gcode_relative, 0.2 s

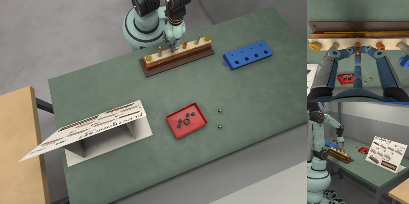R 240 86 119, 2 2 -100, 35 94 3, 11, tips 0 -13 146, 11 6 147, -12 7 146. Base. Camera 716 -91 760, -30 4 -95, 19 98 -2

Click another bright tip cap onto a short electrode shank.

G91 G1 X0.0 Y0.0 Z-4.4 A0.0 B0.0 C0.0 S0.0
